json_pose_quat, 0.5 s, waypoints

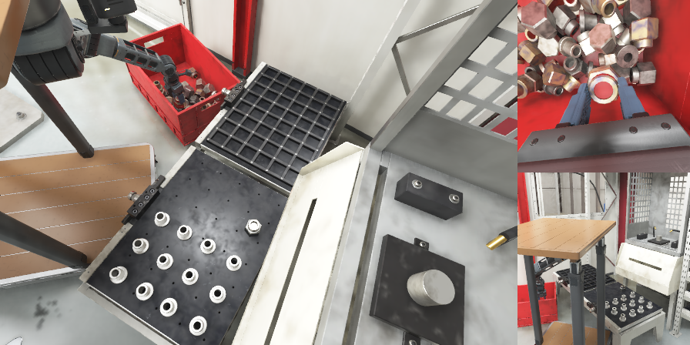R 532 481 224, 11 6 -99, 53 -85 1, 43. Camera 600 -592 1342, 20 45 -87, 97 -21 11
{"arm": {"position": [0.532, 0.481, 0.224], "rotation": [0.015, -0.960, -0.274, -0.064], "gripper": 0.043}}

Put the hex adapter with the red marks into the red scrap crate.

{"arm": {"position": [0.533, 0.499, 0.163], "rotation": [0.015, -0.965, -0.253, -0.061], "gripper": 0.034}}
